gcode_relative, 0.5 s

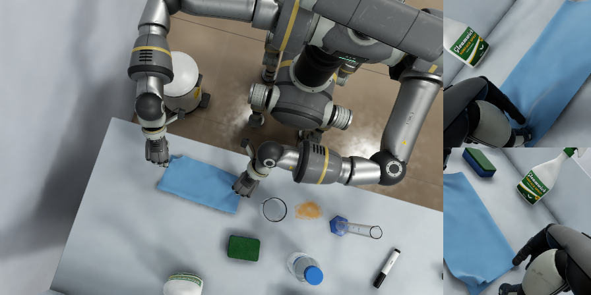R 617 -424 85, 5 1 -100, 94 33 5, 16, tips 13 19 104, 13 59 105, 5 37 62, -9 34 56, -18 32 50. L 631 -185 16, 3 -1 -100, -92 38 -4, 1, tips 12 -29 105, 13 -48 105, 5 -36 63, -8 -34 55, -18 -33 50. Camera 706 -226 1059, -17 -5 -99, -28 96 0

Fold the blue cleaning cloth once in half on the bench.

T1 G91 G1 X0.0 Y0.0 Z0.0 A0.0 B0.0 C0.0 S15.6
T2 G91 G1 X2.5 Y-0.5 Z0.2 A0.0 B0.0 C0.0 S0.5
T2 M100 (thumb) 0.1 -7.3 -2.2
T2 M100 (index) 1.2 7.7 -1.9
T2 M100 (middle) 0.1 -0.2 -5.9
T2 M100 (ring) 0.0 0.0 -4.4
T2 M100 (little) 0.6 0.0 -4.2
